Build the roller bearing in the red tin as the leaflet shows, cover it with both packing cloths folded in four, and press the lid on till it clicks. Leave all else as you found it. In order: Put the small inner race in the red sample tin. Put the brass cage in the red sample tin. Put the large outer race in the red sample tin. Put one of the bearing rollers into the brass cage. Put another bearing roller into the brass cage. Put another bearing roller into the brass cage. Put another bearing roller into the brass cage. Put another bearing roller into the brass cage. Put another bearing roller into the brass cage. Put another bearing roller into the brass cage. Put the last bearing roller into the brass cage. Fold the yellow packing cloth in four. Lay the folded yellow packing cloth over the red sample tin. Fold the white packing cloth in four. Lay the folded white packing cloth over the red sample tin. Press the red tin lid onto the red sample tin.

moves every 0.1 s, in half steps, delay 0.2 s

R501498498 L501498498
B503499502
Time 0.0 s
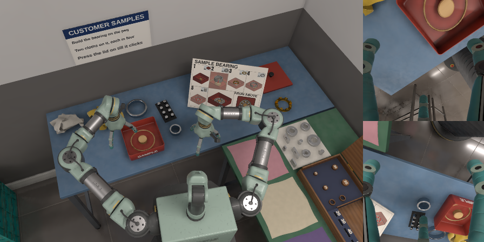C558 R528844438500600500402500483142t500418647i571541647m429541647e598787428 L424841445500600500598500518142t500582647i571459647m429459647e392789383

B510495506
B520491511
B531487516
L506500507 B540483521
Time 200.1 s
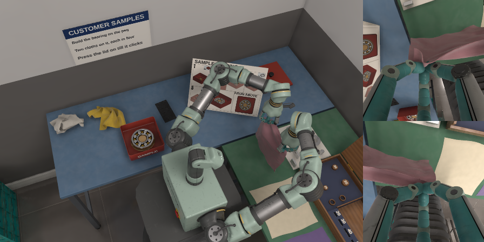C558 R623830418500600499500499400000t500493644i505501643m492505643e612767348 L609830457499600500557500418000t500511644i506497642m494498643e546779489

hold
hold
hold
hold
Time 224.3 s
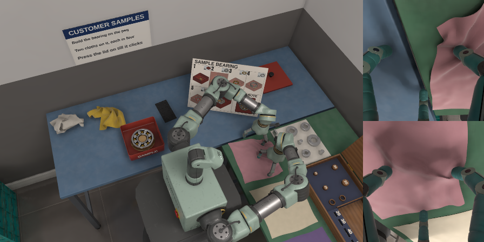C558 R620887425491600497577505436106t500437647i550527647m446532647e617805361 L606887468496600508558509419109t500561647i554468647m445469647e548811494

R515502495i507506500 Lt500504499
R515502495i508508500 L494504493t500505499
R515502495i509508499 L499502502
R512502496i509509499 L503502510
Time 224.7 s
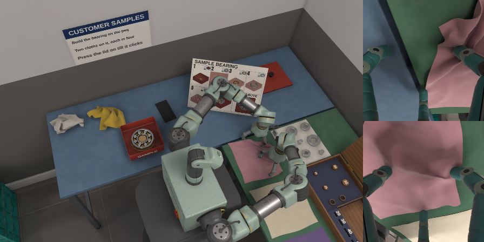C558 R622887425491600497577505436106t500437647i550527647m446532647e617805361 L605887465495600507558509419110t500562647i554468647m445469647e548811494

R510502495i510510499 L508502518
R510502497i509509498 L512500524
R508502496i509508498 L513500528
Ri507507498 L513500528t500499500
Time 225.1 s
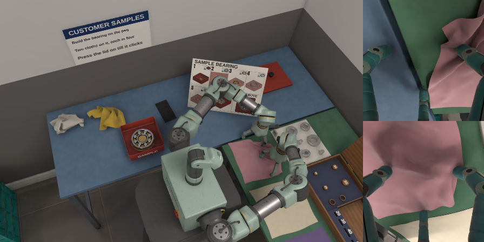C558 R623887425491600497577505436110t500437647i554531647m446532647e617805361 L606887468495600507557509419113t500567646i554468647m445469647e548811493

L513500528t500497501
L512500526
R503500497 L509500522t500495501
Ri504503500 L506500517
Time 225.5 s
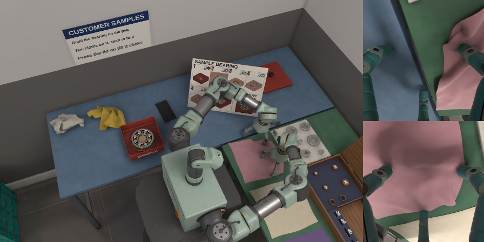C558 R624887425491600497577505436112t500437647i557534646m446532647e617805361 L609887472495600507557509419113t500567646i554468647m445469647e548810493

R501500496i503502500 L504500512t500494500
Ri502501500 L502500507t500494500
Lt500494500
Ri501500500
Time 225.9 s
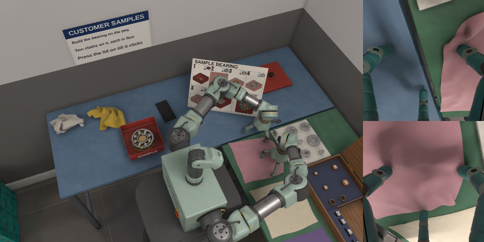C558 R624887425491600497577505436112t500437647i557535646m446532647e617805361 L610887475495600507557509419111t500564646i554468647m445469647e548810493

hold
Ri500499500 Lt500496501
hold
Ri499499501
R499490497i499498501 L497494501
R499478497i498498501 L497488501
R500460496 L498474499
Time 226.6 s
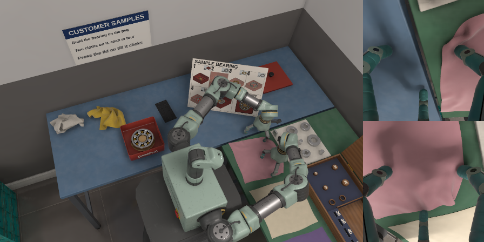C558 R624887425491600497577505436112t500437647i557533646m446532647e617805361 L610887475495600507557509419110t500562647i554468647m445469647e548810493

R501440492i498499500 L499462497t500501500
R500426483500502500500 L496446492t500503500
R501420475500508500500 L495438492
R499436474500520500500 L494432487500496500500
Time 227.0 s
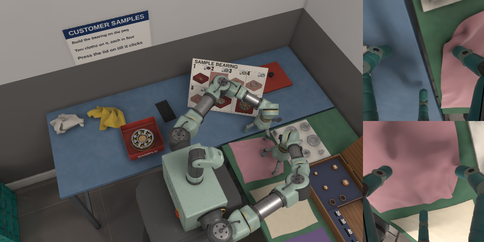C558 R624879424491600497577505436110t500437647i555531647m446532647e617800359 L610882475494600508558510419109t500561647i554468647m445469647e548807494

R499456480501532498500 L492436486500490500500
R499474487499542497500 L494448487501482498500
R500480489499544497500 L495464492501474498500
R500480489499544497500 L495476492499468497500
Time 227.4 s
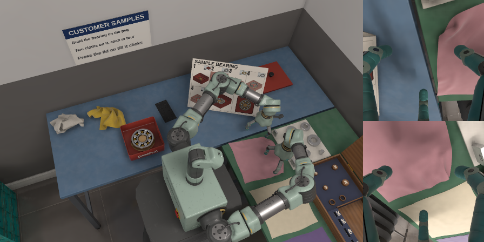C558 R624871421491600498569505427110t500437647i555531647m446532647e619794355 L609873474494600508560510421110t500562647i554468647m445469647e547802494

R500480487499544497500 L495480492499466497500
R499482487499544497500 L493480489499466497500
R499482487499544497500 L493478489499466497500
R497482484499544497500 L493478489499466497500
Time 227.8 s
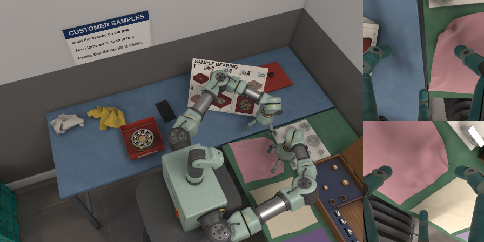C558 R625868420492600499548503412110t500437647i555531647m446532647e619792353 L608869473495600506573508433110t500562647i554468647m445469647e546801494

R499480485499544497500 L495478490499466497500
R498480482499544497500 L495480490499466497500
R498480482499544497500 L493480489501466498500
R499482480499544497500 L493480489501466498500
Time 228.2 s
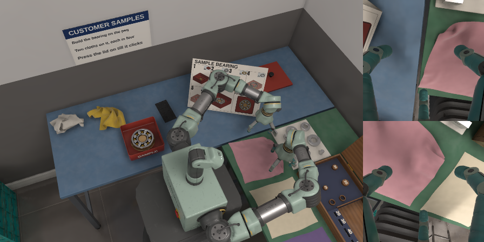C558 R625865418494600500521502402110t500437647i555531647m446532647e620789349 L608866471495600504587506450110t500562647i554468647m445469647e545800495

R499482480499546497500 L492478488501466498500
R499482478499546497500 L492478486499466497500
R499480478497544497500 L492478486500466496500
R499480478497544497500 L492480486500466496500
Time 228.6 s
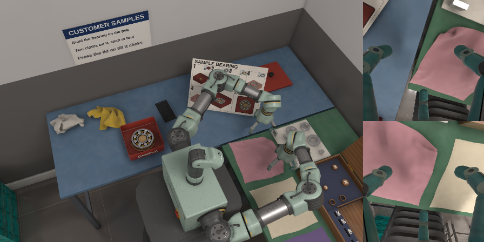C558 R625862415495600501494501400110t500437647i555531647m446532647e621787346 L607863469496600503595505469110t500562647i554468647m445469647e544799495

R499482478499544497500 L492480486499466497500
R500482477499544497500 L492480486499468497500
R500482477499544497500 L492480486499468497500
R501482475499544497500 L492480486499466497500
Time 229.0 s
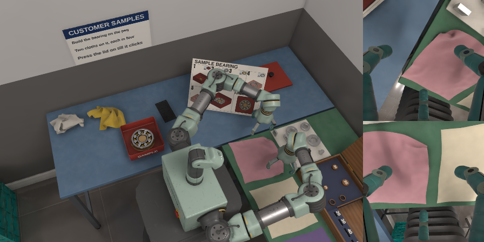C558 R625859412497600501469500405110t500437647i555531647m446532647e621784342 L606860468497600502599503488110t500562647i554468647m445469647e543799496

R499482474499544497500 L490480486499466497500
R500482472499544497500 L490482486499466497500
R500482472499544497500 L493482485501466498500
R500484472499544497500 L493484485501466498500
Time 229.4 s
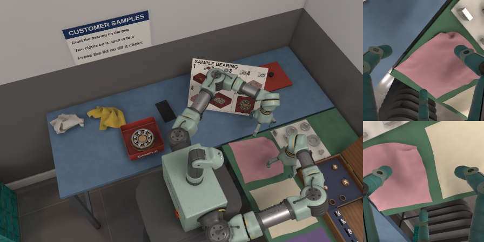C558 R625857408499600501449500414110t500437647i555531647m446532647e622783340 L605857466498600501600502505110t500562647i554468647m445469647e543799496

R500484472498544499500 L493484485501466498500
R502486473500544500500 L492484486501466498500
R500486472500544500500 L494484487500466500500
R500486470500544500500 L494484487500466500500
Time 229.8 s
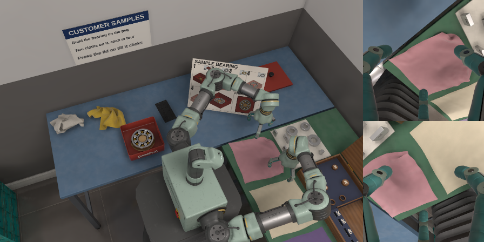C558 R626855404500600500428500430110t500437647i555531647m446532647e622781335 L604855464499600501597500525110t500562647i554468647m445469647e542799496

R501486468500544500500 L494486487500466500500
R502486467500544500500 L492486486500466500500
R502486465500544500500 L492486486500466500500
R501488464500544500500 L492484486500466500500
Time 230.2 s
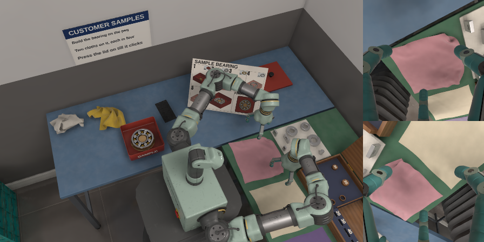C558 R626853400500600500413500451110t500437647i555531647m446532647e623779331 L603853462499600501590500543110t500562647i554468647m445469647e542799496

R503488463500544500500 L492486486500466500500
R501488462500544500500 L494486487501466498500
R503488463500544500500 L492486486501468498500
R503488463500544500500 L492486486502468501500
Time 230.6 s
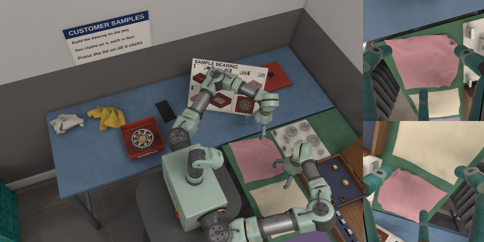C558 R627851394500600500403500475110t500437647i555531647m446532647e623778325 L602851460499600500580500560110t500562647i554468647m445469647e542799496

R503488463500544500500 L492486488500466500500
R501488462500544500500 L494486487500466500500
R501488462499544502500 L492486486500466500500
R501488462499544502500 L492486486500466500500
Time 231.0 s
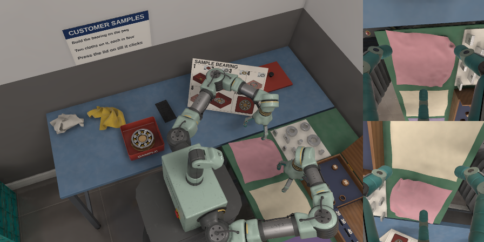C558 R628849387500600500400500503110t500437647i555531647m446532647e623778318 L601849458500600501565500576110t500562647i554468647m445469647e543799496

R501488462500544500500 L492486486500466500500
R501488462500544500500 L492486486500466500500
R501488462500544500500 L492488486500466500500
R503488463500544500500 L493488485500466500500
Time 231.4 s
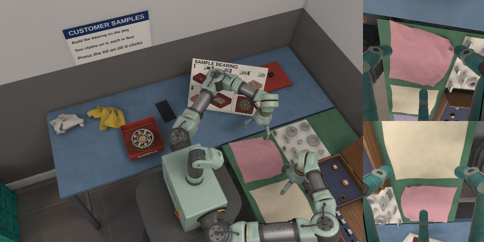C558 R628848382500600500403500526110t500437647i555531647m446532647e623777313 L600847457499600501550500586110t500562647i554468647m445469647e543799496

R503488463500546500500 L492488486500466500500
R502486465500544500500 L492486486503466499500
R501486464500544500500 L492486486503466499500
R501486464500544500500 L492486486500468500500
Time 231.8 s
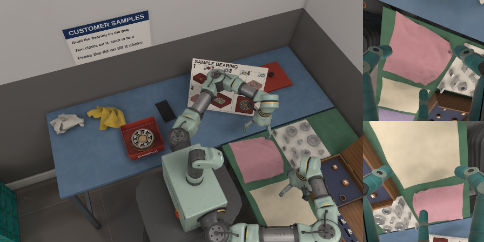C558 R629846375500600500415500553110t500437647i555531647m446532647e622777305 L599845454499600501530499595110t500562647i554468647m445469647e544799495

R501488462500544500500 L494488487500468500500
R502488465500542500500 L493490489500470500500
R502490467500540500500 L493490489500474500500
R500490470500536500500 L495490492500478500500
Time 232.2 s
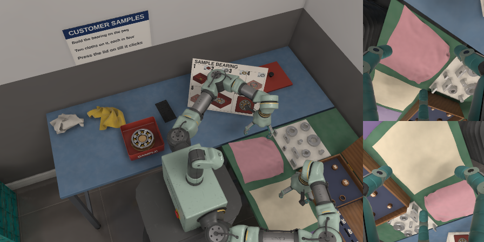C558 R630844370500600500429500570110t500437647i555531647m446532647e622777301 L598843453499600501514499599110t500562647i554468647m445469647e545799495

R498492476500530500500 L494490493500484500500
R498492482500522500500 L496492494500488500500
R499494487499516502500 L495494496500492500500
L497496497500494500500
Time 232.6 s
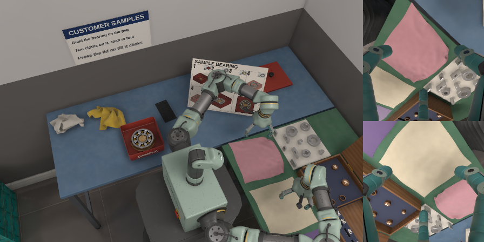C558 R630843366500600501444500583110t500437647i555531647m446532647e621777296 L598842451499600501501499600110t500562647i554468647m445469647e545799495

hold
hold
hold
hold
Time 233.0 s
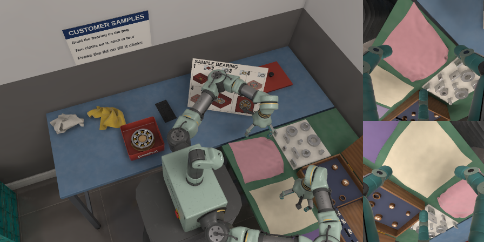C558 R630843364499600500449499586110t500437647i555531647m446532647e620777294 L597842451499600501498499600110t500562647i554468647m445469647e546799494

hold
R497496501 L497498501
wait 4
B499500503
B496500510
B492501521
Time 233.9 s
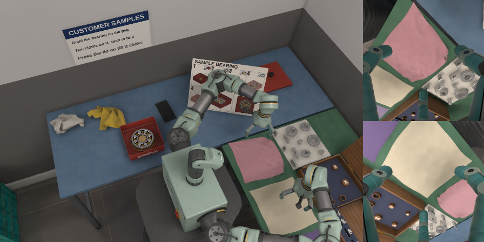C558 R630843365499600500449499586110t500437647i555531647m446532647e620777295 L597842451499600501498499600110t500562647i554468647m445469647e545799495

B487501533
R494496500499500497500 B483502545
B479502555
B476502564
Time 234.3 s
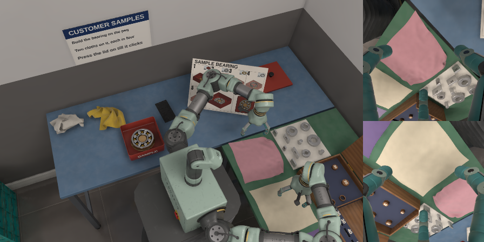C558 R627843372499600500443499582110t500437647i555531647m446532647e621777303 L588842456499600501491499600110t500562647i554468647m445469647e529799496

B473501571
B471501577
B470501581
B469501584
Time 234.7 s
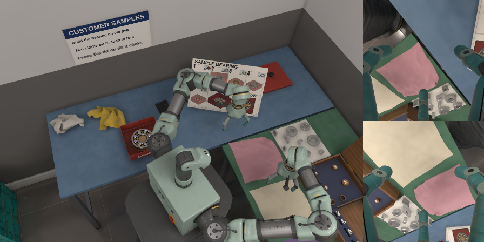C558 R615843388500600500431500572110t500437647i555531647m446532647e621777317 L564842465499600501475499597110t500562647i554468647m445469647e503799495

B468501585
B468502584
B469502581
B471502576
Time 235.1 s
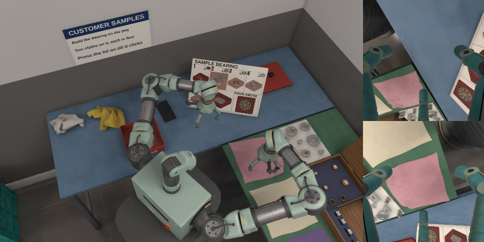C558 R595843407500600500416500554110t500437647i555531647m446532647e617777340 L527842470499600500454499589110t500562647i554468647m445469647e461799486

B474501570
B477501563
B480501554
B483501544
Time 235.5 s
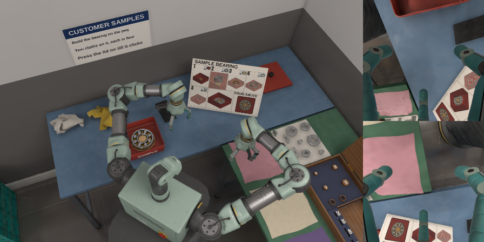C558 R572843421500600500406500535110t500437647i555531647m446532647e608777360 L492842467499600500436499576110t500562647i554468647m445469647e424799469

B487501533
B492501521
B497501510
B500503508
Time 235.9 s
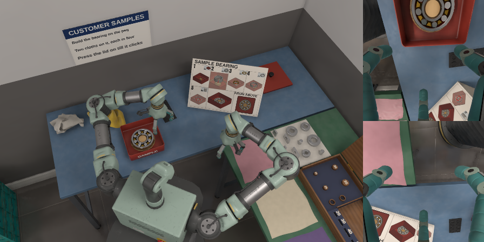C558 R557843426500600500403500522110t500437647i555531647m446532647e601777371 L472842462499600500426499567110t500562647i554468647m445469647e405799454

B501507516
B501512529
B501517541
L489498496501500498500 B501521553
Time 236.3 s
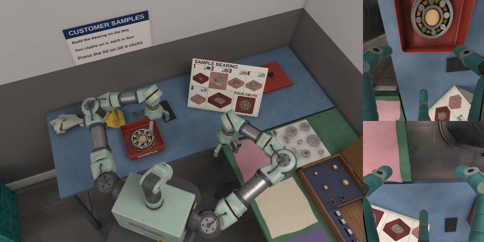C558 R553843429500600500402500519110t500437647i555531647m446532647e598777376 L467842462498600500424499565110t500562647i554468647m445469647e399799452

L492498497 B501525563
B501528571
B501531577
B501533581
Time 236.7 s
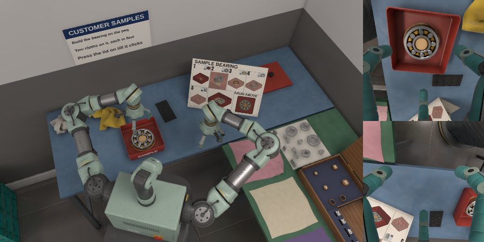C558 R527843444500600500400500502110t500437647i555531647m446532647e578777402 L436842462499600500414499551110t500562647i554468647m445469647e368799439

B501534583
B500533582
B500532580
B501530576
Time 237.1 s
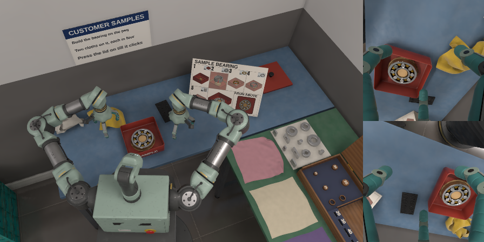C558 R489843458500600500402500480110t500437647i555531647m446532647e547777429 L396842455499600500405499530110t500562647i554468647m445469647e334799416

B501528570
B501525561
B501521551
B501516540
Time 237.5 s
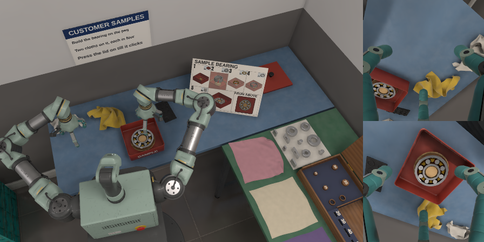C558 R452843463500600500409500460110t500437647i555531647m446532647e517777446 L362842440499600500400499510110t500562647i554468647m445469647e310799391

B500511528
B500506515
hold
hold
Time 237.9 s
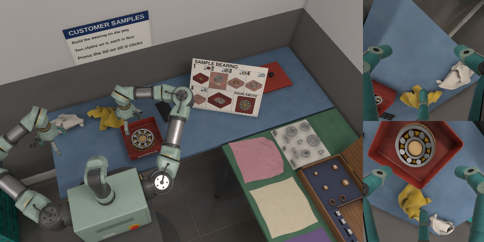C558 R433843462501600500413500450110t500437647i555531647m446532647e502777451 L346842430499600500400499499110t500562647i554468647m445469647e302799379

hold
hold
hold
hold
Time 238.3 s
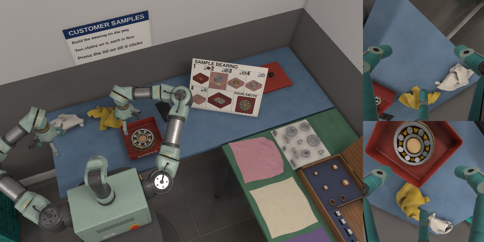C558 R433843462500600500413500450110t500437647i555531647m446532647e502777451 L346842430499600499400499499110t500562647i554468647m445469647e302799379

hold
hold
R500500500500498500500i499499500m501499500
R497500503500494500500t500505500i494497501m506496501
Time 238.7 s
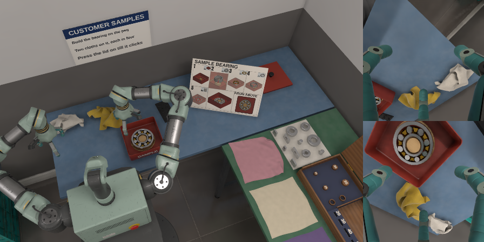C558 R433843462500600500413500450110t500437647i555531647m446532647e502777451 L346842430499600499400499499110t500562647i554468647m445469647e302799379

R492504510500488500500t500502500i499499500m501499500
R490508515500484500500t500504500i494497500m505497500
R485512522500476500500t500501499i500500499m500500499
R483516528500472500500t500503500i495497500m505497500
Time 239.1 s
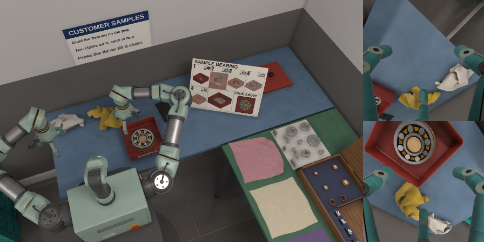C558 R432843463500600500415500448103t500440647i551530647m449529647e502777451 L346842430499600499400499499110t500562647i554468647m445469647e302799379

R479518533500466500500t500511499i486492499m514492499
R476520536500462500500t500504500i497498500m503498500
R473522539502460501500t500502500
R472522541502458501500t500499500i498499500m502499500
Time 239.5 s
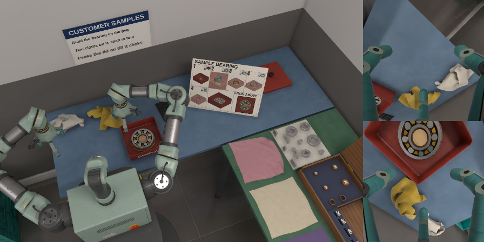C558 R429846468500600499425500433085t500447647i543525647m458525647e496779453 L346842430499600499400499499110t500562647i554468647m445469647e302799379

R474524542502458501500i500501500m499500500
R474522542500458500500t500504500i497499500m503499500
R475522540500460500500t500502500i498499500m502499500
R473522539500460500500t500506500i491495499m509495499
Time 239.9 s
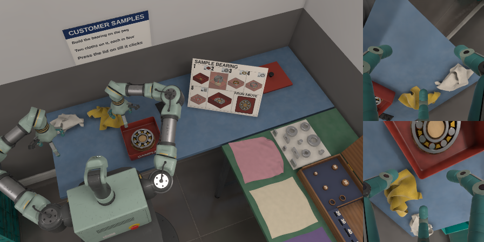C558 R425850474500600500441500419085t500447647i543525647m457525647e492781455 L346842430499600499400499499110t500562647i554468647m445469647e302799379

R476522536502460501500t500503500i498498500m503498500
R477524534502458501500t500505500i497498500m503498500
R481524529502458501500t500505500
R481524527502460501500t500505500i496498500m503498500
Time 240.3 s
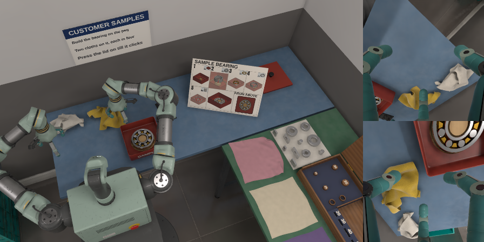C558 R420854481501600499462500408074t500452647i538522646m462522646e485783456 L346842430499600499400499499110t500562647i554468647m445469647e302799379

R483532530502462501500t500505500i497498500m503498500
R482542532500464500500t500503500i497498500m503498500
R482558532500466500500t500509498i489493497m512493497
R483570530500470500500t500505500i496498500m504498500
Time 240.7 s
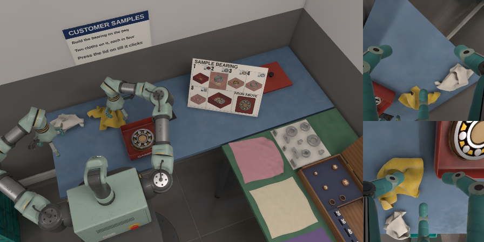C558 R416859486500600500485500401067t500457647i536521647m464521647e480787457 L346842430499600499400499499110t500562647i554468647m445469647e302799379

R487572523501476503500t500504501i497498501m503498501
R494564515502480501500t500501501i499500501m501500501
R500546506502486501500t500508498i489494497m511494497
R501530503502490501500t500503499i497498499m503498499
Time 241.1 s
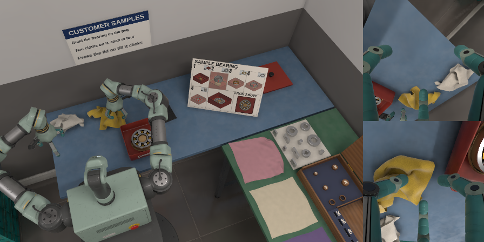C558 R413871492500600500504500400054t500464647i530517647m470517646e473796459 L346842430499600499400499499110t500562647i554468647m445469647e302799379

R503514499t500500501i502501501m498501501
Rt500498501
hold
hold
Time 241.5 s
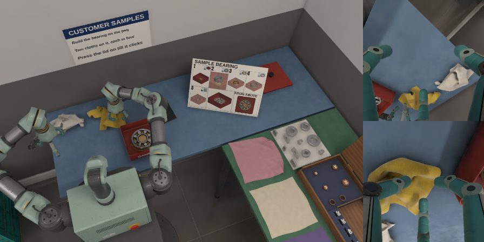C558 R413877493500600500510500400045t500468646i526515646m475515645e473799459 L346842430499600499400499499110t500562647i554468647m445469647e302799379

R503494499 L506500502500502500500t500499500
R503492497 L510504508500506500500i498501500m502501500
R508486496500502500500 L518508515500514500500t500496500i495503500m505503500
R510482495 L525514524500520500500t500497500i498501500m502501500
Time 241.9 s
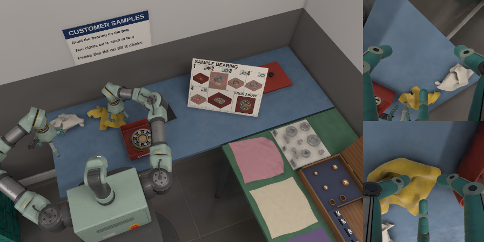C558 R413877493500600500510500401050t500467646i529517647m471517647e473799459 L346842430499600499400499500110t500562647i554468647m445469647e302799379

R514476497500504500500 L535520532500526500500t500497500i497502500m504502500
R517472495500504500500 L542526541500532500500t500491500i489507500m511506500
R522468493500506500500 L548530550500538500500t500498500i497502500m503502500
R527464491500506500500 L550532555500542500500t500499500i497502500m503502500
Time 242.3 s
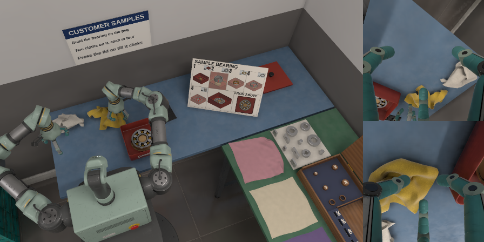C558 R415873493500600500508500400050t500467646i529517647m471517647e475797459 L351846436499600499401499514097t500557647i549472647m452472647e306800385

R533462491500508500500 L554532556500544500500t500500499
R538462489500508500500 L556532557500544500500i497502500m503502500
R539464487500514500500 L556532557500544500500t500497500
R542470486498518499500 L556534557502544501500t500495501i496502500m504502500
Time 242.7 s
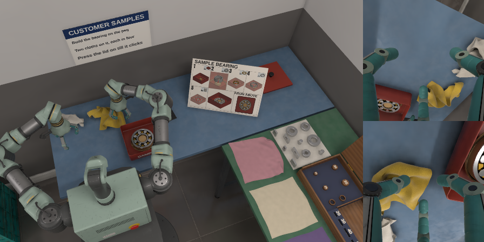C558 R419868492500600501504501400050t500467646i529517647m471517647e481792458 L359852445499600499407500538090t500554646i546474647m455474647e314802394

R543472486498522499500 L554534556503544499500t500495501i497502500
R549476484500524500500 L552536556501544498500t500496500i496502500m504502500
R554476482500524500500 L552534556501544498500t500496500i496502500m504502500
R559476479500524500500 L553534554500544500500t500495500i496502500m504503500
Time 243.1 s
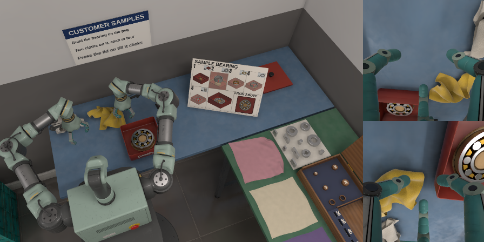C558 R427863490500600500493500400050t500467646i529517647m471517647e488789457 L368858455499600499420500560081t500549647i542476647m459476647e323804403

R559476479500522500500 L550532550502544501500t500495500i496503500m504503500
R556476480500522500500 L545530546502544501500t500495500i495503500m505503500
R549480482500520500500 L540530541503542499500t500494500i495503500
R542480484500518500500 L537532537501540498500t500495499i494503499m506503499
